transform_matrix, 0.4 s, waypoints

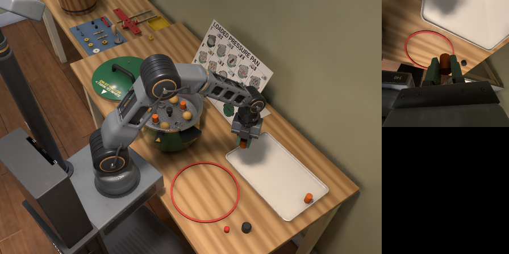R 448 -242 201, -11 -6 -99, 42 -91 1, 23. Base. Camera -263 -660 1254, 46 44 -77, 69 -73 0
matrix: 0.902 0.418 -0.109 0.448 0.414 -0.908 -0.057 -0.242 -0.123 0.006 -0.992 0.201; gripper: 0.023
base: 0.000 0.000 0.000

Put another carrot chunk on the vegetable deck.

matrix: 0.732 0.676 -0.085 0.442 0.671 -0.737 -0.084 -0.100 -0.119 0.004 -0.993 0.209; gripper: 0.017
